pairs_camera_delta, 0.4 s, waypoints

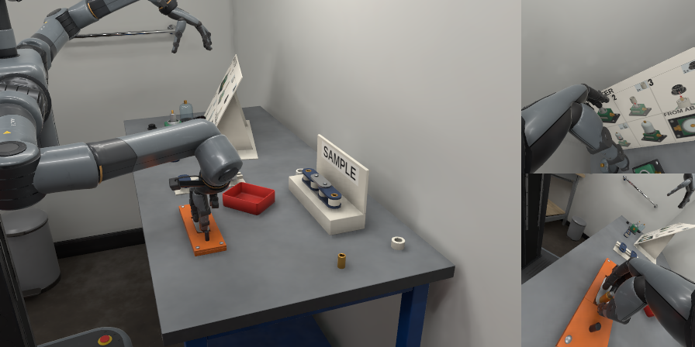R -133 107 1065, -3 90 43, -31 -42 85, 26, tips 17 26 123, 25 69 125, 6 68 124, -13 41 62. L -231 -423 1571, 3 91 40, -91 19 -37, 96, tips 17 13 122, 29 -106 123, 6 -107 125, -18 -107 121. Base. Camera 560, -2 -92 -40

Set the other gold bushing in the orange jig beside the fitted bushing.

R: position x=+15 y=-35 z=-23 rotation rx=+0.1 ry=+3.7 rz=+1.5 grip=+7 thumb thumb_x=+0 thumb_y=-4 thumb_z=+0 index index_x=+0 index_y=+3 index_z=+0 middle middle_x=+0 middle_y=+4 middle_z=+0 ring ring_x=+0 ring_y=-2 ring_z=+5 | L: position x=+0 y=+0 z=+0 | base forward=+0 left=+0 turn_left=+0.0
